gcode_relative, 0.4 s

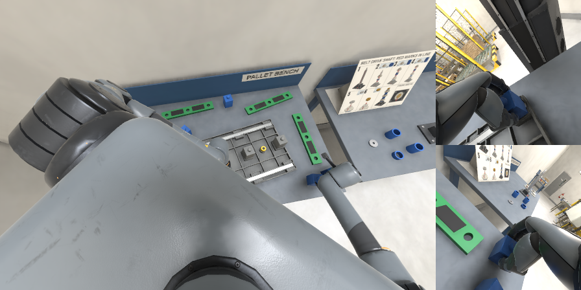R 549 -296 46, 0 1 -100, 84 -55 0, 38, tips 16 19 123, 26 74 125, 6 74 125, -13 40 59. L 190 70 67, 1 -4 -100, 58 81 -3, 38, tips 17 -19 123, 26 -73 125, 6 -73 125, -14 -43 57. Base. Head 36 68. Camera 97 33 810, 30 22 -93, 59 -81 0

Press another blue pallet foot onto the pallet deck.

T1 G91 G1 X0.3 Y-0.5 Z1.2 A0.0 B0.0 C0.0 S23.3
T1 M100 (thumb) 1.2 0.6 -0.9
T1 M100 (ring) 0.0 0.5 -1.0
T2 G91 G1 X-0.3 Y0.4 Z-1.5 A0.0 B0.0 C0.0 S25.4
T2 M100 (thumb) -3.8 30.9 8.7
T2 M100 (index) 0.9 -16.4 3.1
T2 M100 (middle) 0.0 -17.0 5.6
